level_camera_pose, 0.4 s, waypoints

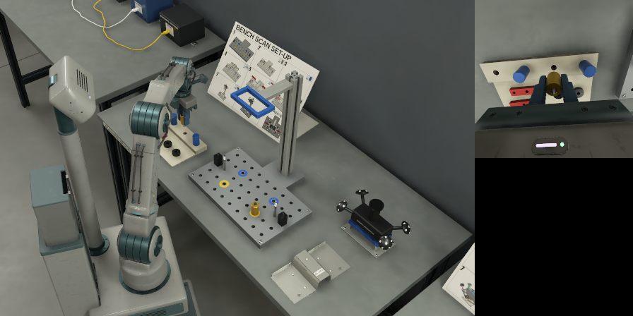R -169 1415 1617, 0 100 0, 62 0 -78, 24. Base. Camera 1504, 1 70 71, 100 -2 0
R458854654500600500562500422024 B500500500

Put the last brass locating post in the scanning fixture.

R463854630500600500562500422000
